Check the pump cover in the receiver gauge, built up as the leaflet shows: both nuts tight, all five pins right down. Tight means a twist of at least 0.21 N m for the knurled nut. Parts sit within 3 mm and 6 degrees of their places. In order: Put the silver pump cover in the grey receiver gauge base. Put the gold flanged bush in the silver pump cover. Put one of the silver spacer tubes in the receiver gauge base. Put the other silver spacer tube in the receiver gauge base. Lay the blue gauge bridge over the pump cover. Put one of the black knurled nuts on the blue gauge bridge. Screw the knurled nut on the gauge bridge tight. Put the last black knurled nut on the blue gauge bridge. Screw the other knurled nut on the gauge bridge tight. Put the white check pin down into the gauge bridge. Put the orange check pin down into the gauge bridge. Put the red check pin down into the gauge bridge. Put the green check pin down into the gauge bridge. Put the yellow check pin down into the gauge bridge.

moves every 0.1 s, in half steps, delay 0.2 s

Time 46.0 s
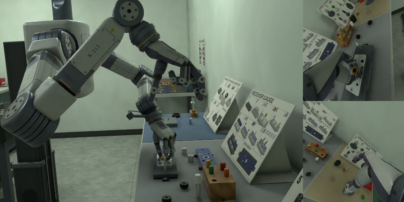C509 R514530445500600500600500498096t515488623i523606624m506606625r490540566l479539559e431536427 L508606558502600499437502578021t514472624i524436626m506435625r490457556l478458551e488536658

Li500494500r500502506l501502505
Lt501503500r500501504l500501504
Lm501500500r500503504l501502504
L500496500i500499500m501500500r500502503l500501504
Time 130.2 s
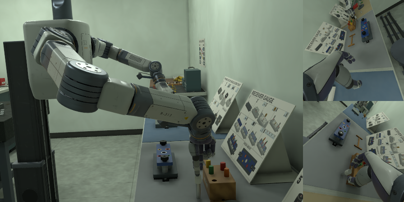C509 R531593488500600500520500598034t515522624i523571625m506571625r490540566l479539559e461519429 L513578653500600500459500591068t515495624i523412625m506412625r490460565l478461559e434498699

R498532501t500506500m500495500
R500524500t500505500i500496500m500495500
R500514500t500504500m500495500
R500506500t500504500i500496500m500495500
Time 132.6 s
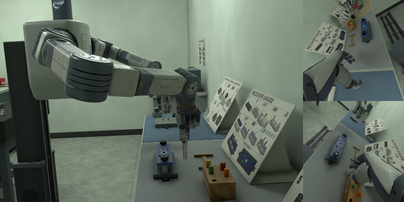C509 R523575513500600500520500598012t515534624i524559625m506562625r490541557l478541552e465514429 L513578653500600500459500591068t515495624i523412625m506412625r490460565l478461559e434498699

R465500602e552516544
R464500604t501515495r500502499e555514549
R466500605
R467510601
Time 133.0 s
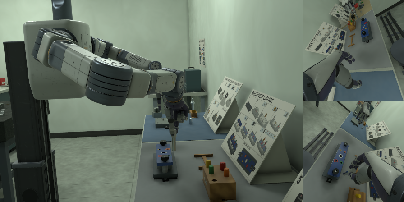C509 R515574535500600500519500598012t515534624i524559625m506561625r490541557l478542551e475518437 L513577653500600500459500591068t515495624i523412625m506412625r490460565l478461559e434498699

R470522591
R478532564
R489538530
R496528507
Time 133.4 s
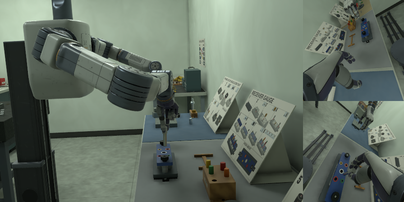C509 R508578556500600500519500598012t515534624i524559625m506561625r490543556l478542551e486524450 L513578653500600500459500591068t515495624i523412625m506412625r490460565l478461559e434498699

R498514499502498501500
hold
R500500500500500500500
hold
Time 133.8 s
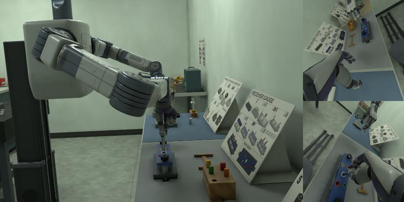C509 R507583558499600501519500598012t515534624i524559625m506561625r490543556l478542551e487528454 L513577652500600500459500591068t515495624i523412625m506412625r490460565l478461559e434498699

hold
R500502500501500498500
R499506498503500497500
R499506498
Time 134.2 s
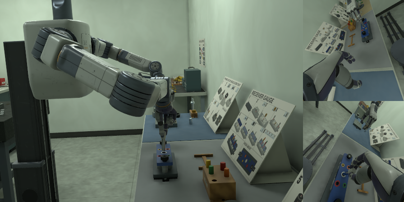C509 R508583558500600500519500598012t515534624i524559625m506561625r490543556l478542551e487528454 L513578653500600500459500591068t515495624i523412625m506412625r490460565l478461559e434498699

R500506500501500498500
R500506500
R500506500
R500506500
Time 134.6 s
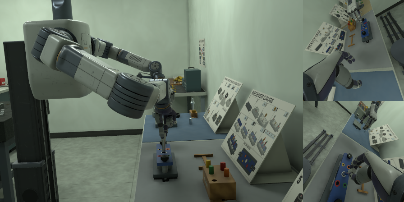C509 R507584558501600502519498598012t515534624i524559625m506561625r490543556l478542551e486529453 L513577653500600500459500591068t515495624i523412625m506412625r490460565l478461559e434498699

R500508500
R500518500
R500528500
R498534499
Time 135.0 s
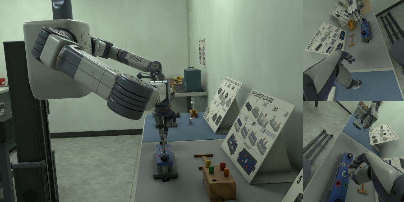C509 R508586558501600502519498598012t515534624i524559625m506561625r490543556l478542551e485530453 L513578653500600500459500591068t515495624i523412625m506412625r490460565l478461559e434498699

R500534500
R500534500
R500530500
R500522500e501504502
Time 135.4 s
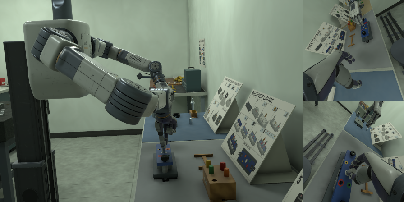C509 R508593558501600501519498598012t515534624i524559625m506561625r490543556l478542551e484533454 L513578653500600500459500591068t515495624i523412625m506412625r490460565l478461559e434498699

R500512500
R500504500
hold
hold
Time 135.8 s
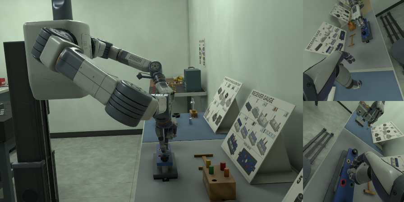C509 R508597558501600501519498598012t515534624i524559625m506561625r490543556l478542551e484534455 L513578653500600500459500591068t515495624i523412625m506412625r490460565l478461559e434498699

R500500500500506500500t501507498i499496499m500495498
R500500500500512500500t501500500i500499500m500499500
Rt500498500i500502500m500502500
Rt500497500i500504500m500504500
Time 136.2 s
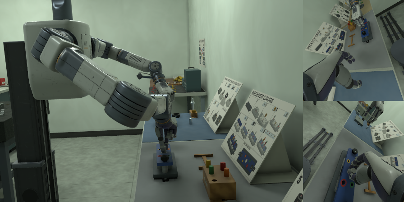C509 R508597558501600501522498598013t515533624i524559625m506562625r490543556l478542551e484535455 L513578653500600500459500591068t515495624i523412625m506412625r490460565l478461559e434498699

Rt500495500i500506500m500506500r500499502l500499501
Ri500506500r500497503l500500503
Rm500502500r500499505l500499504
Rr500499503l501497504
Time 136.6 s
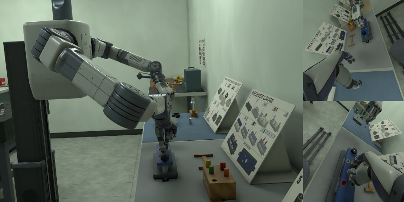C509 R507597558501600501524498597023t515528624i524565625m506567625r490542557l478541552e483536454 L513578653500600500459500591068t515495624i523412625m506412625r490460565l478461559e434498699

R500496500t500497500i500502500m500501500r500500502l501498505
R500478500r500500502
R503458497500502500500t500498500r500500502
R520452474500508500500r500500502l500500502
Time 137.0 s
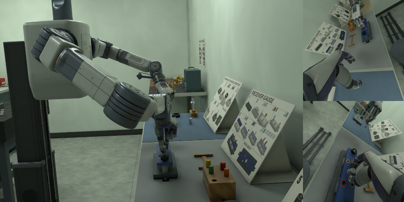C509 R507597558501600501524498597028t515525624i524568625m506568625r490541561l479539557e483536454 L513578653500600500459500591068t515495624i523412625m506412625r490460565l478461559e434498699

R538460446499512502500r500500502
R552476427499516502500r500500502
R561490417500518500500r500500502
R563500416500518500500
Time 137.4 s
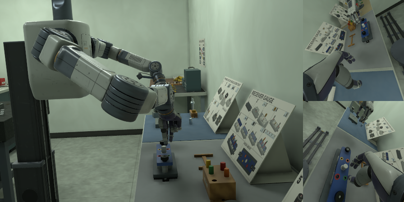C509 R513587550501600501530499595030t515524624i524569625m506569625r490541564l478539560e482530450 L513578653500600500459500591068t515495624i523412625m506412625r490460565l478461559e434498699

R563500416500516500500
R561500417500516500500
R561500417498516501500e482476476
R561500416498518501500e485476479
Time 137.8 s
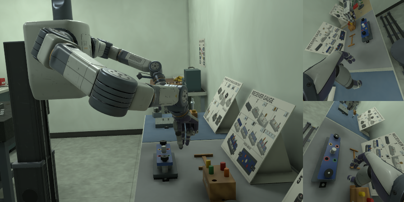C509 R527587532501600501542499591030t515524624i524569625m506569625r490541566l478539560e476525441 L513578653500600500459500591068t515495624i523412625m506412625r490460565l478461559e434498699

R561500416500518500500
R562502414500518500500
R561500417500516500500
R561502416498516499500
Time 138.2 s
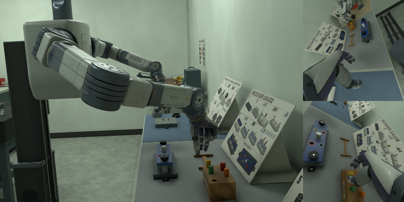C509 R540587514500600501554499584030t515524624i524569625m506569625r490541566l478539560e473521436 L513578653500600500459500591068t515495624i523412625m506412625r490460565l478461559e434498699

R558506421498516499500
R544516442500514500500
R526524466500510500500
R511520484
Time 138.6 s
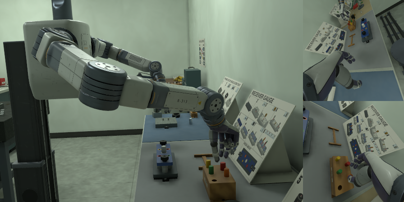C509 R553588497500600500563500577030t515524624i524569625m506569625r490541566l478539560e471520435 L513578653500600500459500591068t515495624i523412625m506412625r490460565l478461559e434498699

R504512495498502499500
hold
hold
hold
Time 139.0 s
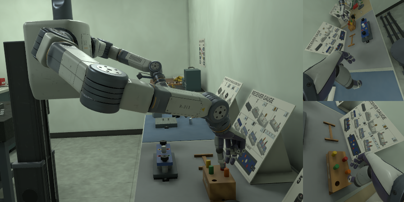C509 R555592494500600500566500575030t515524624i524569625m506569625r490541566l478539560e472522436 L513578653500600500459500591068t515495624i523412625m506412625r490460565l478461559e434498699

R498516501t500505500i500496500m500495500
R498530501
R498532501i500496500m500495500e503506505
R501524502t500504500i500496500m500495500
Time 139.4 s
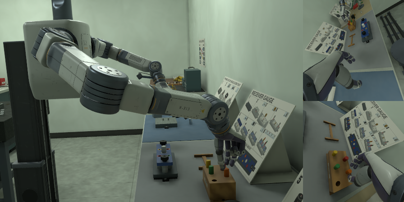C509 R555594494500600500566500575025t515527624i524567625m506566625r490541566l478539560e472522436 L513578653500600500459500591068t515495624i523412625m506412625r490460565l478461559e434498699

R501514502t500504500i500496500m500495500
R500506500t500504500i500496500m500495500
Rt500504500i500496500m500495500
Rt500504500i500496500m500499500
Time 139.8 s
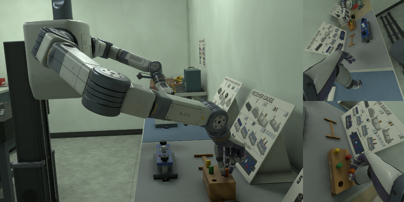C509 R555598494500600500566500575014t515532624i524562625m506560625r490541566l478539560e473524437 L513578653500600500459500591068t515495624i523412625m506412625r490460565l478461559e434498699

Rt500499500i500496500m500500499
Ri500495500
Rt500507498i499498499m500495498l501500499
Rt501514496i499498498m500493498r500500497l501500497
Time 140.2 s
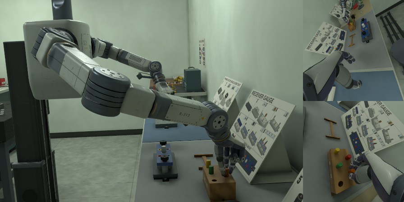C509 R555598494500600500566500575011t515532625i524558626m506560626r490541566l478539560e473524437 L513578653500600500459500591068t515495624i523412625m506412625r490460565l478461559e434498699

Rt501515496i499497498
R500494500t501513496m499493497r500500497l501500497
R500484500t501511497m499492497r500500497l501500497
R500466500
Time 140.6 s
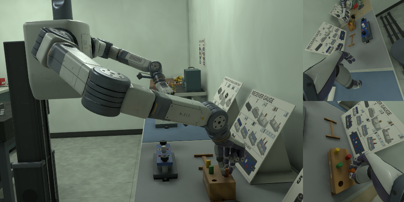C509 R555598494500600500566500575008t515535624i524558625m507559626r490541563l479539557e473524437 L513578653500600500459500591068t515495624i523412625m506412625r490460565l478461559e434498699

R500448500i499495498r500500497l500500498
R499428502502500501500t500511496l500500498
R497416503502502501500t500512496r500501497l500500498
R488416521500506500500
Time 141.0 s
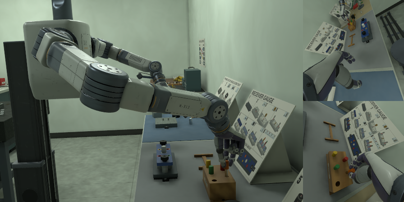C509 R555590494500600500566500575008t516535624i524557625m506558626r490540560l479539554e472521436 L513578653500600500459500591068t515495624i523412625m506412625r490460565l478461559e434498699

R475426545500508500500l500501499
R461452570499510502500t500513496r499501498l500501499e505478497
R451482586499512502500t500514495i498494498m500492496l500501499e513490506
R448496595500512500500t500516494i498493498m500491496r500501499l500501499
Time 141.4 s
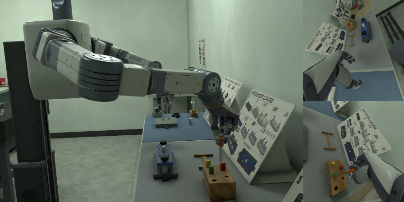C509 R551573500501600500569499572008t516535624i524557625m506558626r490541557l479540552e470515433 L513577653500600500459500591068t515495624i523412625m506412625r490460565l478461559e434498699

R445498599502512501500r500501499
R445500599501512502500l500501499
R446500595499512502500
R446500597500512500500
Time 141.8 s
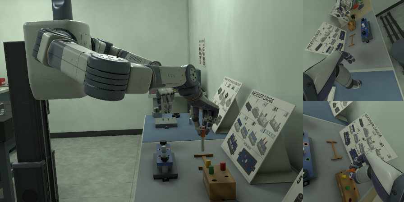C509 R539572521500600500576500566007t516536624i524557625m507558626r490543556l478541551e474515435 L513578653500600500459500591068t515495624i523412625m506412625r490460565l478461559e434498699

R446500597500512500500
R446500595500512500500
R446500595500512500500e548532574
R446500595500512500500e547530582
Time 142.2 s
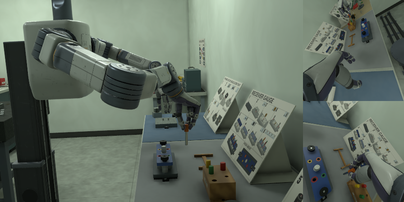C509 R527572541500600500581500558007t516536624i524557625m507558626r490543555l478542550e482522445 L513578653500600500459500591068t515495624i523412625m506412625r490460565l478461559e434498699

R446504595500510500500e543534591
R451522584499510502500e530542585
R463540564500510500500e515542571
R478546535500506500500t499515495
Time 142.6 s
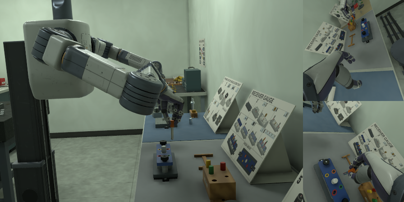C509 R516572562500600500586500552007t516536624i524557625m507558626r490543555l478542550e492529462 L513578653500600500459500591068t515495624i523412625m506412625r490460565l478461559e434498699

R493540510
R501526498
R501514498
hold
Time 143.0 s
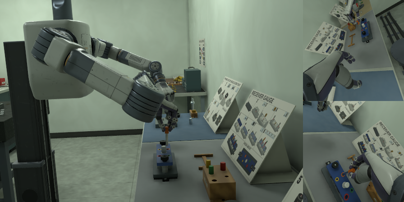C509 R512581568500600500588500548008t515535624i524557625m507558626r490543555l478542550e493536472 L513578653500600500459500591068t515495624i523412625m506412625r490460565l478461559e434498699

hold
R500500500
hold
hold
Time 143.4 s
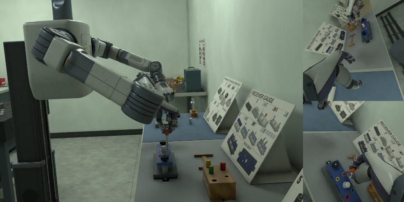C509 R512582568499600500588500548008t515535624i524557625m507558626r490543555l478542550e492537472 L513578653500600500459500591068t515495624i523412625m506412625r490460565l478461559e434498699

hold
R500502500499500498500
R498506499498500493500
R498506501
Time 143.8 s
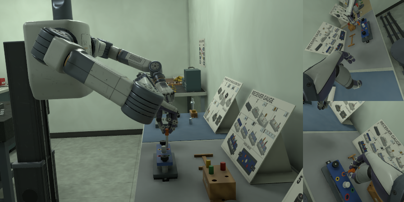C509 R512583568500600500588500548008t515535624i524557625m507558626r490543555l478542550e492537472 L513578653500600500459500591068t515495624i523412625m506412625r490460565l478461559e434498699

R500504500
R500506500
R500508500
R500506500
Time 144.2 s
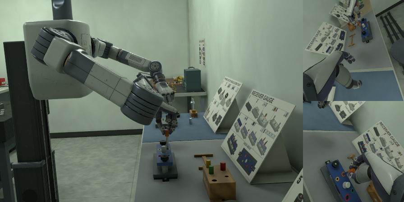C509 R512584568503600499588498548008t515535624i524557625m507558626r490543555l478542550e492538472 L513578653500600500459500591068t515495624i523412625m506412625r490460565l478461559e434498699

R500508500
R500518500
R500530500
R500534500
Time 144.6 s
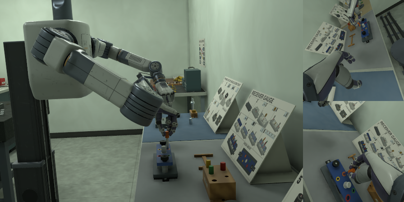C509 R512586568503600499588498548008t515535624i524557625m507558626r490543555l478542550e492539472 L513578653500600500459500591068t515495624i523412625m506412625r490460565l478461559e434498699

R500534500
R500534500e494508500
R500532500
R500520500
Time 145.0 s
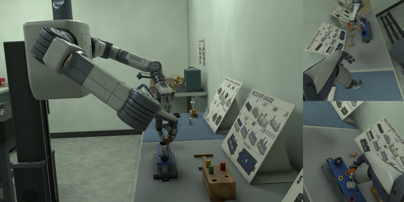C509 R512593568502600499588498548008t515535624i524557625m507558626r490543555l478542550e489542472 L513578653500600500459500591068t515495624i523412625m506412625r490460565l478461559e434498699

R500512500
hold
hold
hold
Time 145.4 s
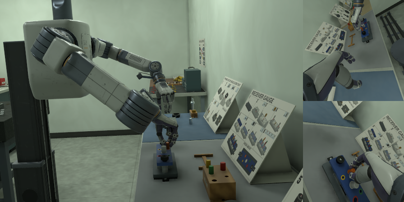C509 R512597568502600499588498548008t515535624i524557625m507558626r490543555l478542550e489543472 L513578653500600500459500591068t515495624i523412625m506412625r490460565l478461559e434498699

R498500499500506500500t499514495i499494498
R498500499500512500500t499506498i500497499m500496498
Rt500499500i500501500m500501500
Rt500498500i500503500m500503500
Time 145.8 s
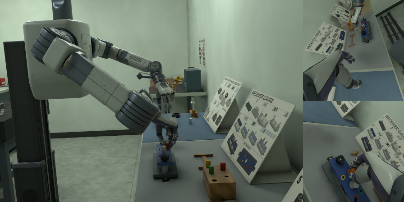C509 R512597568502600499589498546008t515535624i524557625m507558626r490543555l478542550e488544473 L513578653500600500459500591068t515495624i523412625m506412625r490460565l478461559e434498699

Rt500496500i500505500m500504500
Rt500494500i500507500m500507499r500499502l500499501
Rt500496500m500505499r500498506l501498505
Rm500502500r500499504l501499504
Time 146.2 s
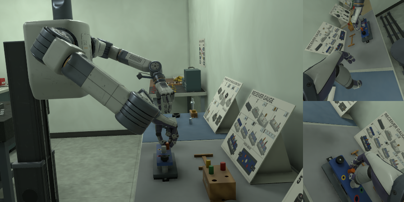C509 R512597568502600499590498544015t515532624i524561625m507562626r490543556l478542550e488545473 L513578653500600500459500591068t515495624i523412625m506412625r490460565l478461559e434498699

R502496501t500495500i500505500m500505500r500498504l500500504
R502476501i500505500r500499505l500499504
R504454495l501499504
R522452467500502500500t500498500r500501503
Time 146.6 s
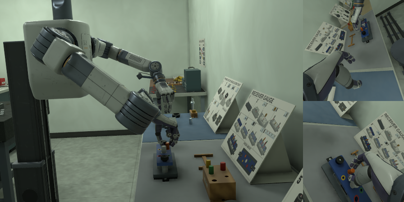C509 R512596568502600499590498544027t515526624i524568625m507569625r490540561l478540556e488545473 L513578653500600500459500591068t515495624i523412625m506412625r490460565l478461559e434498699

R543464437499504502500e499460444
R558480419499506502500r500500501l500500501e491456429
R563492410502506501500e479460428
R564500408502506501500
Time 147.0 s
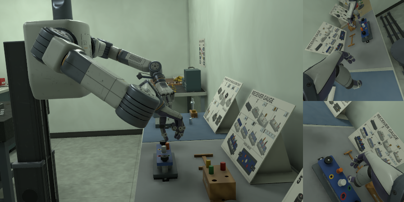C509 R518587559502600499591499542032t515524624i524570625m507571625r490540565l479539559e489539467 L513578653500600500459500591068t515495624i523412625m506412625r490460565l478461559e434498699

R565500408
R565500408499504502500
R563500410499506502500
R563500410500506500500e478468459
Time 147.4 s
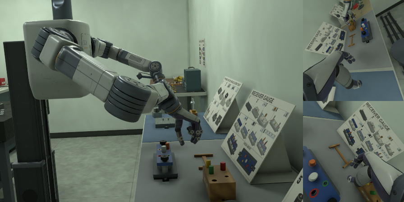C509 R532587540501600500592499539032t515524624i524570625m507571625r490540566l479539560e484531452 L513577653500600500459500591068t515495624i523412625m506412625r490460565l478461559e434498699

R565498408500506500500e481468463
R565500410502506501500e483474472
R562504414e484478477
R545516436500504500500
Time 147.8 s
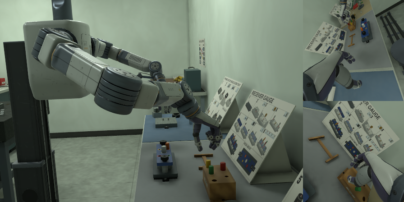C509 R546587520500600500594500535032t515524624i524570625m507571625r490540566l479539560e479524443 L513578653500600500459500591068t515495624i523412625m506412625r490460565l478461559e434498699

R525526461
R511522484
R504512495
hold
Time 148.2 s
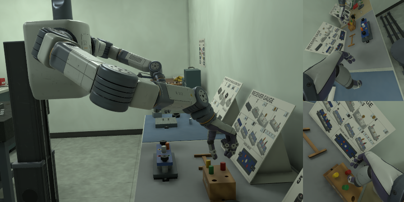C509 R555591508500600500595500532032t515524624i524570625m507571625r490540566l479539560e477522440 L513578653500600500459500591068t515495624i523412625m506412625r490460565l478461559e434498699

R500502500500502500500
hold
hold
R499516502t500505500i500496500m500495500
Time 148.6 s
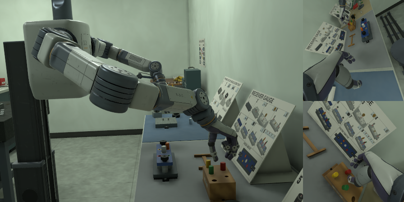C509 R555592508500600500595500532032t515524624i524570625m507571625r490540566l479539560e477523440 L513578653500600500459500591068t515495624i523412625m506412625r490460565l478461559e434498699

R499530502
R499532502i500496500m500495500
R502522501t500504500i500496500m500495500
R500514500t500504500i500496500m500495500
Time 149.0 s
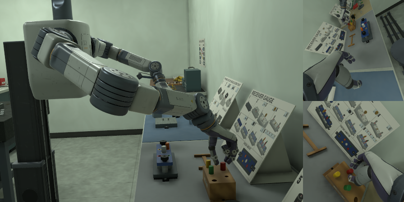C509 R555596508500600500595500532024t515528624i524567625m507566625r490540566l479539560e477524441 L513578653500600500459500591068t515495624i523412625m506412625r490460565l478461559e434498699

R500506500t500504500i500496500m500495500
Rt500504500i500496500m500495500
Rt500504500i500496500m500495500
Rt500499500i500495500m499500500
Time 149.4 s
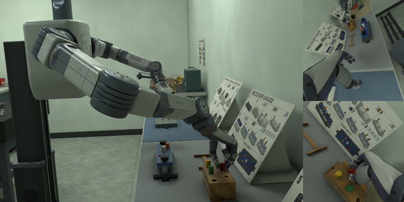C509 R555598508500600500595500532015t515532624i524562625m507561625r490540566l479539560e477526442 L513578653500600500459500591068t515495624i523412625m506412625r490460565l478461559e434498699

Ri500495500
Rt500505499i499499500m500496499
Rt501513497i498498499m500493498r500500498l500500498
Rt501513496i499497498r500500497l501500497
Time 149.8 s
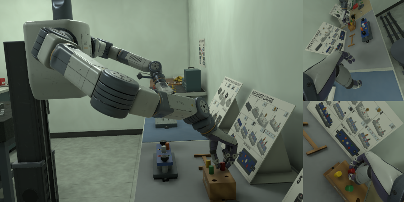C509 R555598508500600500595500532013t515531625i525558626m506560626r490540566l479539560e477526442 L513578653500600500459500591068t515495624i523412625m506412625r490460565l478461559e434498699

R500494500t501513496i499495498m499493497r500500497
R500486500r500500497l501501497
R500466500r500500497
R500448500r500500497l500500498
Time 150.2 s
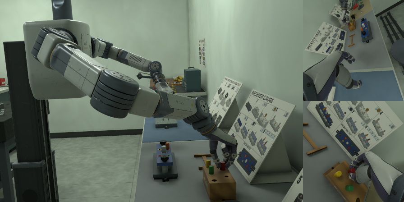C509 R555598508500600500595500532010t515534624i524559625m506559626r490540563l479539557e477526442 L513578653500600500459500591068t515495624i523412625m506412625r490460565l478461559e434498699

R500428500r500500497l500500498e502464486
R497418503e502460486
R479422517500502500500t501513496i499494498m500492496r500501498l500501498e499468487
R457436534500504500500t501515495i499493497m500491496r500501498l500501498
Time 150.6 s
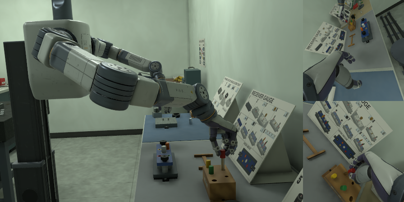C509 R555585508501600500595499532010t515534624i524559625m506559626r490540559l479540554e477521440 L513578653500600500459500591068t515495624i523412625m506412625r490460565l478461559e434498699

R436462550499506502500t501517494i499492497m500490495
R422484563499508502500r499501499l500501499
R416498568500508500500
R414500569500506500500r500501499
